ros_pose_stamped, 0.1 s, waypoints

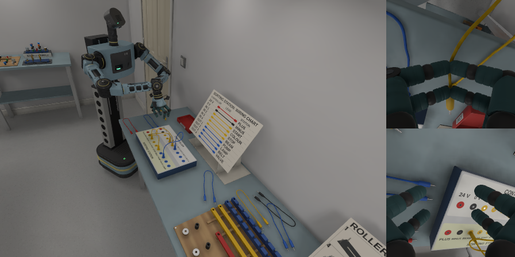R 593 -125 106, 28 -4 -96, 94 -16 29, 57, tips 19 -37 119, 19 36 119, -19 36 119, -19 -36 119. L 455 10 38, 18 -10 -98, 23 97 -6, 0, tips 19 5 109, 19 -6 108, -19 -7 107, -19 6 107. Base. Camera 1306 -1070 862, -36 73 -58, 86 50 9
right_pose: {position: {x: 0.5930, y: -0.1251, z: 0.1063}, orientation: {x: 0.754, y: 0.640, z: 0.095, w: 0.110}}
right_gripper: {position: 0.0567}
right_thumb: {thumb_x: 0.0186, thumb_y: -0.0365, thumb_z: 0.1187}
right_index: {index_x: 0.0186, index_y: 0.0364, index_z: 0.1190}
right_middle: {middle_x: -0.0186, middle_y: 0.0364, middle_z: 0.1187}
right_ring: {ring_x: -0.0186, ring_y: -0.0365, ring_z: 0.1190}
left_pose: {position: {x: 0.4550, y: 0.0096, z: 0.0379}, orientation: {x: 0.110, y: 0.988, z: -0.040, w: 0.097}}
left_gripper: {position: 0.0000}
left_thumb: {thumb_x: 0.0186, thumb_y: 0.0047, thumb_z: 0.1086}
left_index: {index_x: 0.0186, index_y: -0.0062, index_z: 0.1083}
left_middle: {middle_x: -0.0186, middle_y: -0.0066, middle_z: 0.1074}
left_ring: {ring_x: -0.0186, ring_y: 0.0060, ring_z: 0.1074}
base: {forward: 0.0000, left: 0.0000, turn_left: 0.000}

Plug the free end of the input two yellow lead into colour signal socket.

right_pose: {position: {x: 0.5900, y: -0.0848, z: 0.1048}, orientation: {x: 0.754, y: 0.640, z: 0.097, w: 0.111}}
right_gripper: {position: 0.0569}
right_index: {index_x: 0.0186, index_y: 0.0367, index_z: 0.1183}
right_middle: {middle_x: -0.0186, middle_y: 0.0367, middle_z: 0.1187}
right_ring: {ring_x: -0.0186, ring_y: -0.0367, ring_z: 0.1184}
left_pose: {position: {x: 0.4384, y: 0.0040, z: 0.0396}, orientation: {x: -0.235, y: 0.958, z: -0.108, w: 0.121}}
left_thumb: {thumb_x: 0.0186, thumb_y: -0.0083, thumb_z: 0.0957}
left_index: {index_x: 0.0186, index_y: 0.0125, index_z: 0.0895}
left_middle: {middle_x: -0.0186, middle_y: 0.0103, middle_z: 0.0904}
left_ring: {ring_x: -0.0186, ring_y: -0.0108, ring_z: 0.0905}
base: {forward: -0.0003, left: 0.0000, turn_left: 0.000}
